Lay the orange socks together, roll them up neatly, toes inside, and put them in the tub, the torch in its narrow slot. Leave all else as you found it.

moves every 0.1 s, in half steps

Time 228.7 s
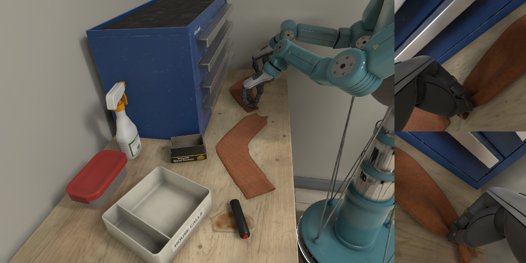C535 R563625537501600500416501554000t515538625i520551626m504550625e654584511 L542624467499600501600501498000t515463625i521449626m504449625e587569396

R497464504503500505500 L496464502499500507500e474480494
R497460504506500506500 L496460502501500506500e474480494
R496458502506500506500 L494458501499500507500m500505498e478482493
R494458501504500507500 L494458501499500507500t502479493m500505498e485488497
R491454500505500509500 L494456501498500510500e487490498
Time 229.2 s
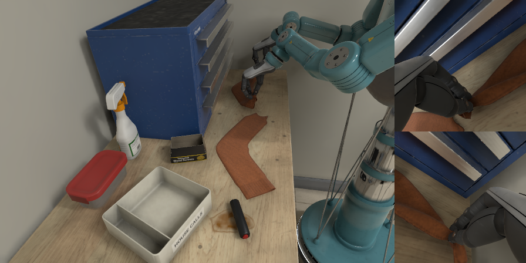C535 R561615538495600504416494554000t515539625i520551626m504550625e655584512 L540614468492600500600508498000t515463626i522450625m504451625e581565394

R490452498505500509500 L491452500498500510500t502478492
R489452497505500509500 L492452498498500510500i498513494
R487450493505498509500 L490452494500500509500
R486452482506498508500 L489454483500500509500
R484454475506498506500 L487454475500498509500
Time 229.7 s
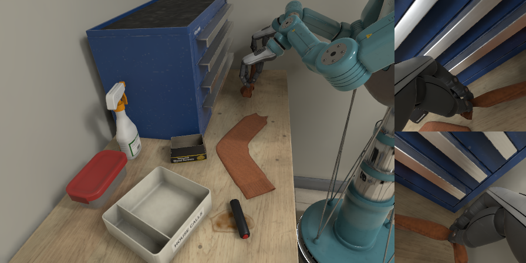C535 R558602537487599508417485553000t515539625i520551626m504550625e653584512 L537602466483599500599517498000t515462625i525451625m504451625e578562392

R482458467504500507500 L485456467499498507500
R482462462503500505500 L485460463499498507500
R479466457504498507500 L484464457499500507500e481490460
R479470452504498507500 L483470452499500507500i494511495e483490455
R477478449504498507500e482496496 L482480449499498507500e488494452
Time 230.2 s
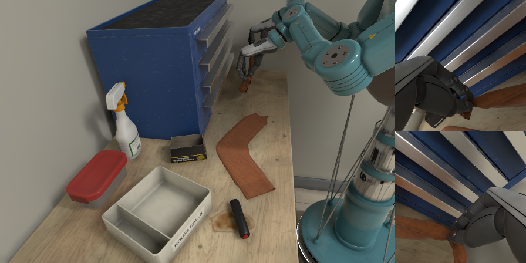C535 R553592527481598512417478552000t515539625i520551626m504550625e647584508 L533592456476597500597524499000t514462625i524451625m504451625e574560383

R475488445503498505500e482494505 L480490445501496506500e499506451
R474496443502498504500e479492511 L479496443500496504500t504480493i498513494m501506497e504510448
R475498441501496502500e476492502 L480498441e501504447
R476498443501496502500e474494494 L480498438499498503500
R475498441e471492497 L480500438499496503500
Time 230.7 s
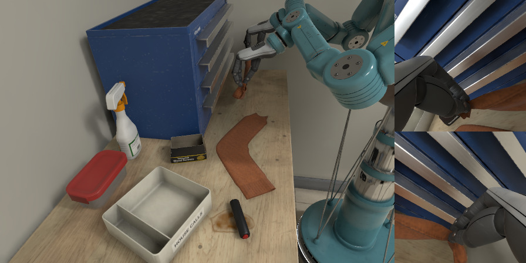C535 R546590512478597513417474549000t515539625i520551626m504550625e641582508 L528590441473596500596527501000t511461625i517450625m504450626e573561369

R475498441501496502500e468490499 L481500440
R473498442501496502500e466486505 L481498440498496501500
R473500442499496503500e462482509 L480498438499496503500
R475500441e462482502 L480500438
R477500440501498502500e462482497 L483500439501498502500
